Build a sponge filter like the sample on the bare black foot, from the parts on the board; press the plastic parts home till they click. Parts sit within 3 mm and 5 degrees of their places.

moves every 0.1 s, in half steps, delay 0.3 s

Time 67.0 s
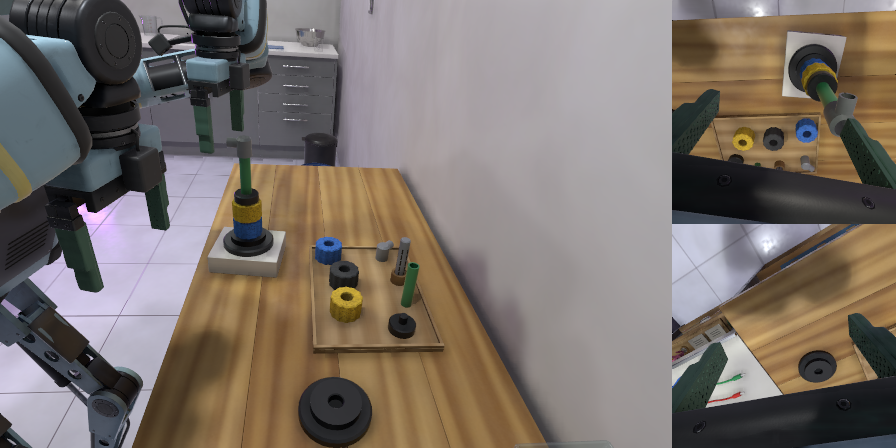C531 R449564343501600500519500598110e422538276 L458555415500600500518500598110e454535484

hold
R500492500e504506504 L500492500
R498476500500500498500e505504510 L498476500500500498500e498482498
R498458500e503490514 L498458500e492464497
R498446502500500498500e497470514 L498446500e488450499
R500446500e491458511 L498446502500500500500e486448499
R500454500e487456507 L500454500e486454501
R500470500e486464505 L502468498e486464501
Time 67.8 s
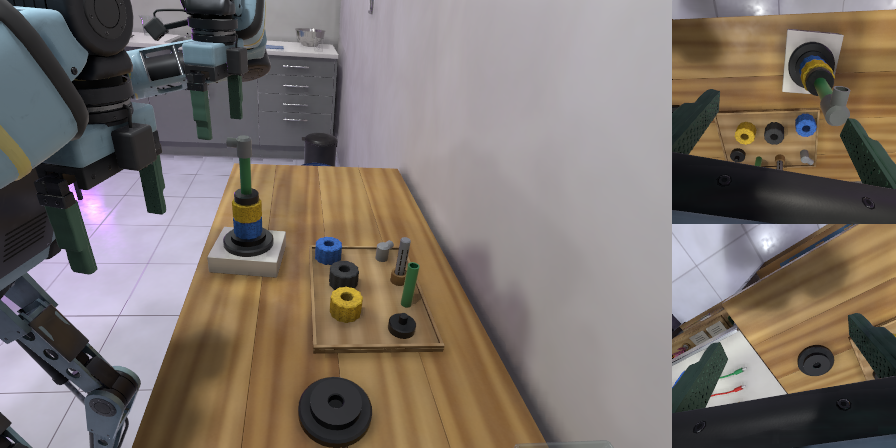C531 R449556343502600500519500598110e423535278 L457547415501600500518500598110e453527484

R502492500500500502500e490484503 L504490498500500502500e490484501
R504504498 L504504500500500502500
R502506500500500502500
R500498500
L498494500
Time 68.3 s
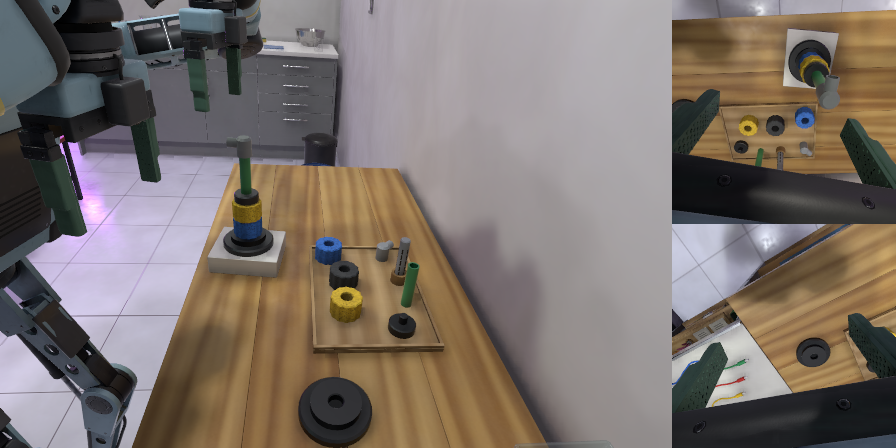C531 R449550343501600500519500598110e420528280 L458541415500600500518500598110e450520484

hold
B501501504
B502505513
B504511526
B505516539
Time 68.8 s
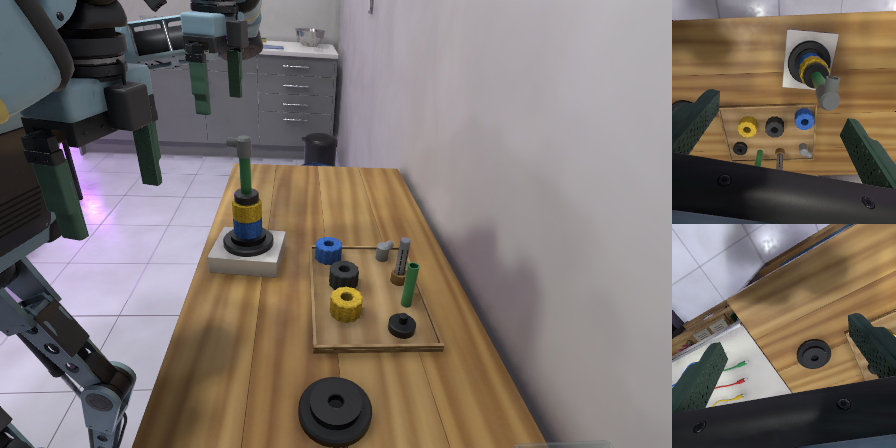C531 R449550343501600500519500598110e420528280 L458541415500600500518500598110e450520484

B507521550
B508525559
B509528567
B510530573
B510531576
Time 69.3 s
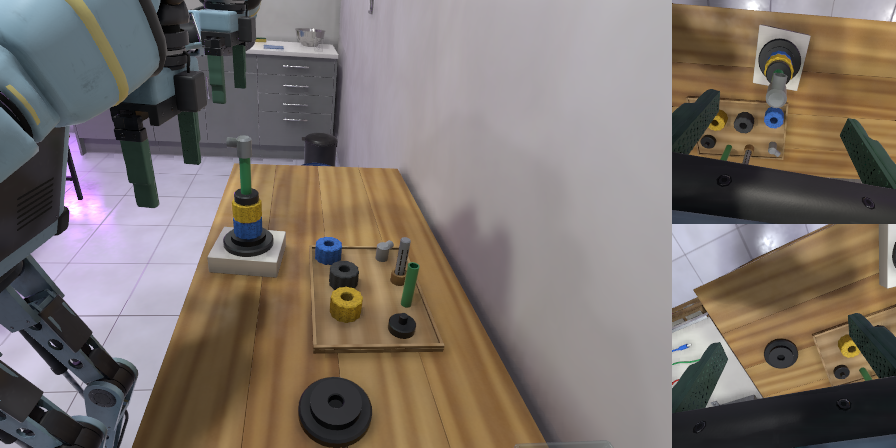C531 R458549363501600500506500600110e435528294 L457540436500600500505500600110e443520500

B510532577
B510531575
B509529571
B508527566
B508523557
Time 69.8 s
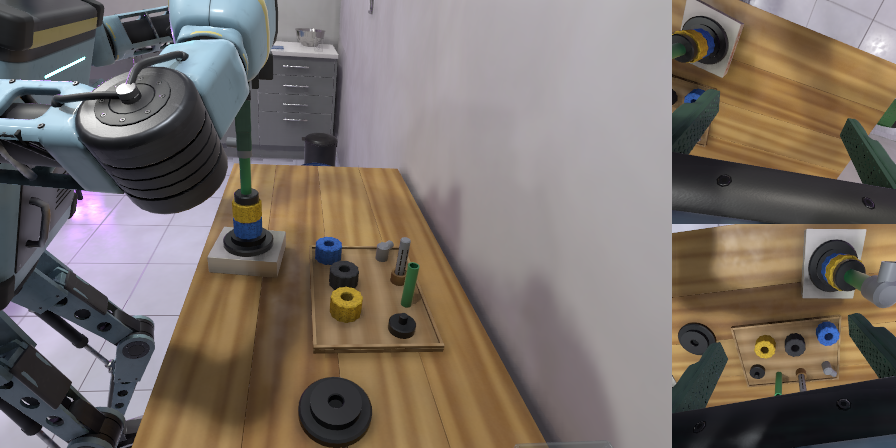C531 R470549414501600500475500597110e470528344 L447541483500600499475501597110e411520542

B507519547
B505514536
B503509523
B501504510
hold
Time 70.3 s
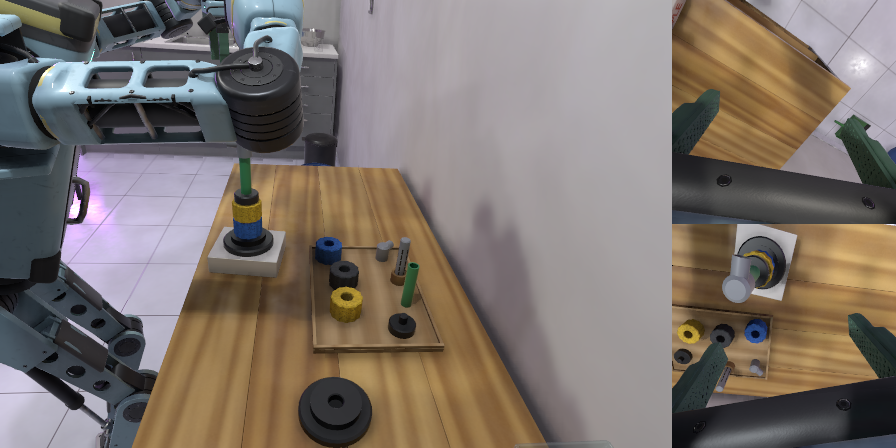C531 R468549446501600500458500591110e481528375 L433541510501600499457501590110e388520560

hold
hold
hold
hold
hold
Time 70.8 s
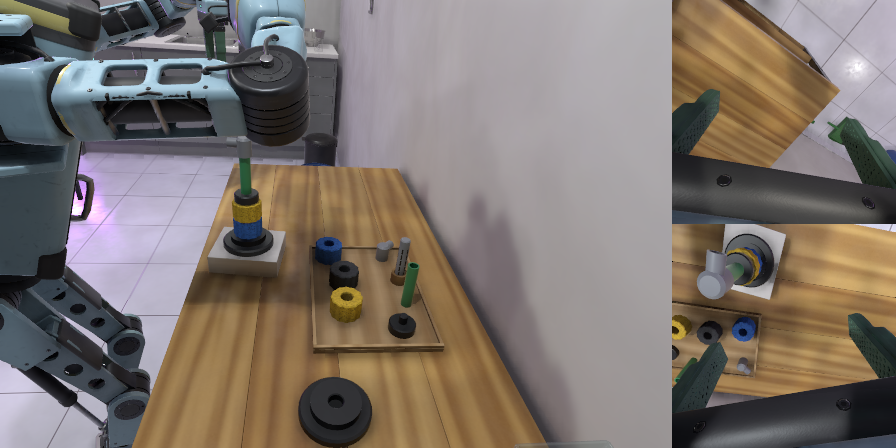C531 R468549450501600500455500589110e483528383 L430540513500600500455500589110e382520563

hold
R510496495500502500460
R523494489500504500460e500484476
R547508477500504500460e499472451
R567528466500506500460e495468434
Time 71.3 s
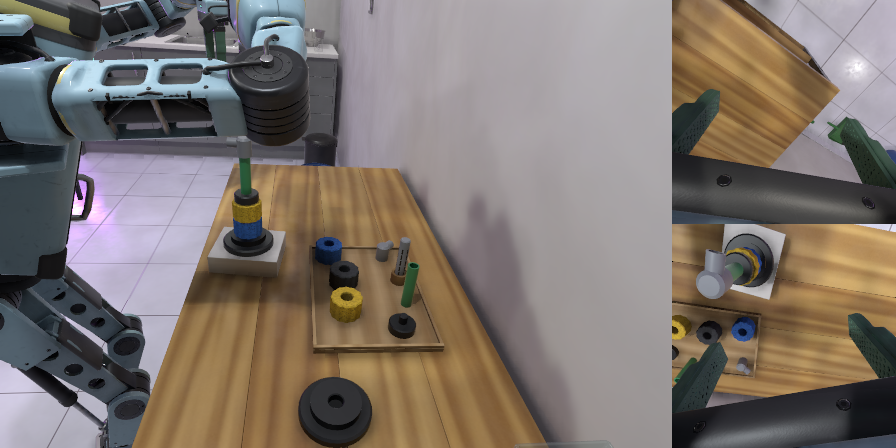C531 R468549450501600500455500589110e483528383 L430540513500600500455500589110e382520563

R580542459500508500460e492470431
R584548460500508500473e492486440
R586552461500506500500e496512453
R588552461501506499500e498526466
R587552460501508499500e497528468
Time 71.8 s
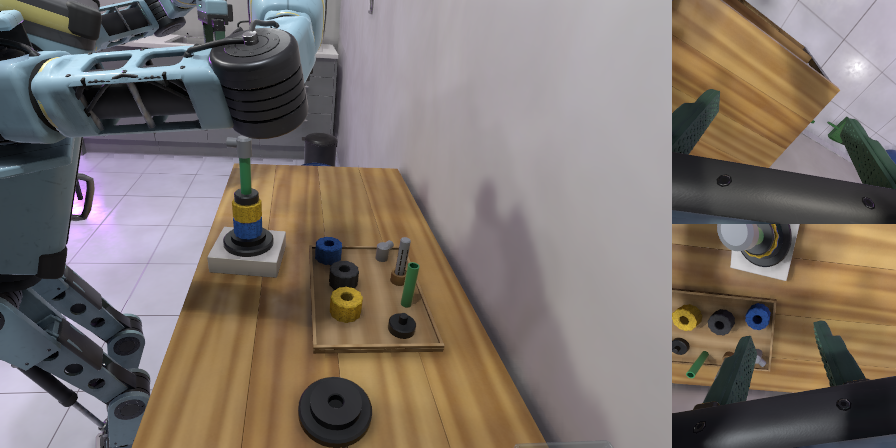C531 R486557441501600500461500592040e482522367 L430541513500600500455500589110e382520563

R587552460500508500500e497524476
R587552460500508500500
R588552458500508500500
R584552460500506497500
R581554460500506497500
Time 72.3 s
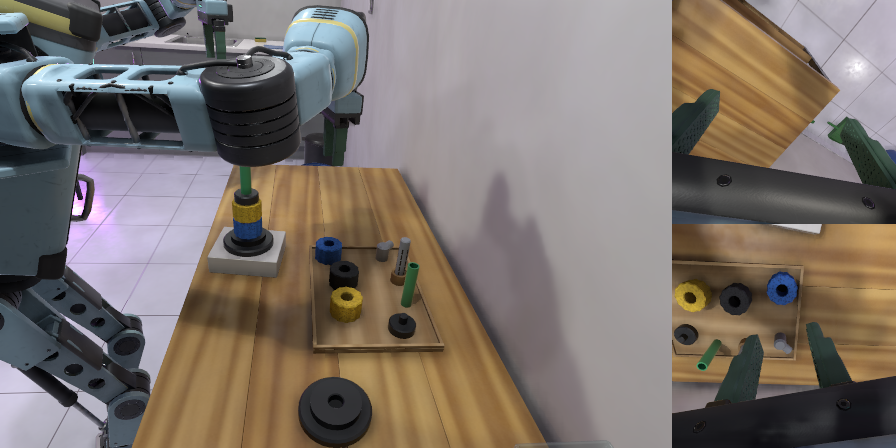C531 R507570432500600500466500594040e481527361 L430540513500600500455500589110e382520563

R581554460501508499500
R580556461500508500500
R573556466499506499500
R562554475499506499500
R543544485501506499500
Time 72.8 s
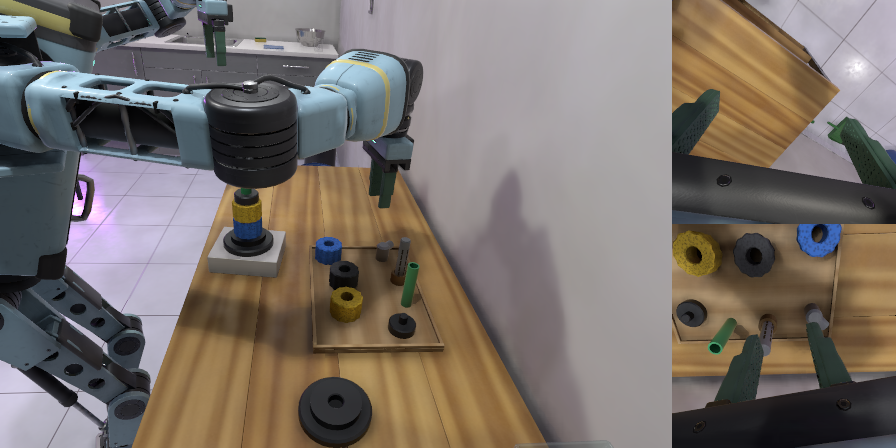C531 R529584420500600501473499596040e481533360 L430540513500600500455500589110e383520563

R524530494501504499500
R508514500
hold
hold
hold
